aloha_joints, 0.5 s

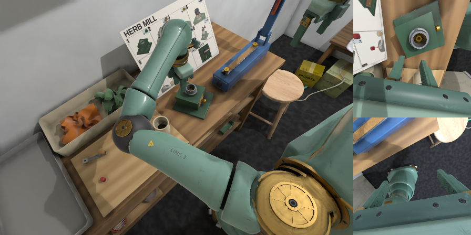R joints 137 55 -101 119 154 -118 103, 424 -238 245, 0 0 -100, 0 -100 0, 110. L joints 96 36 -74 93 131 -128 14, 553 186 133, 0 0 -100, -100 -6 0, 36. Torso joints 229. Base. Camera 158 376 641, 47 -19 -86, -48 -87 -7
[1.674, 0.629, -1.285, 1.622, 2.278, -2.233, 0.253, 0.32, 2.382, 0.963, -1.762, 2.079, 2.691, -2.051, 1.795, 1.00, 0.229, 0.000, 0.000, 0.000]

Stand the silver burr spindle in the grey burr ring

[1.700, 0.850, -1.294, 1.547, 2.286, -2.211, 0.356, 0.32, 2.383, 0.962, -1.762, 2.079, 2.692, -2.052, 1.796, 1.00, 0.229, 0.000, 0.000, 0.000]
